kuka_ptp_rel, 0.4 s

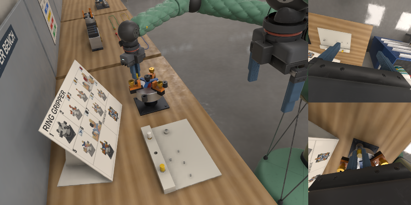R joints 102 45 -98 88 -82 91 96, 875 -293 132, 0 0 -100, -81 -59 0, 15. L joints 140 54 -114 109 121 -98 51, 655 301 376, 0 0 -100, 0 100 0, 110. Torso joints 551. Camera 964 657 686, -13 -78 -61, -97 24 -10

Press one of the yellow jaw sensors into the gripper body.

R: PTP_REL {A1 -0.64, A2 0.08, A3 -0.14, A4 0.16, A5 -0.43, A6 -0.62, A7 0.06}
R: GRIP(0.0)
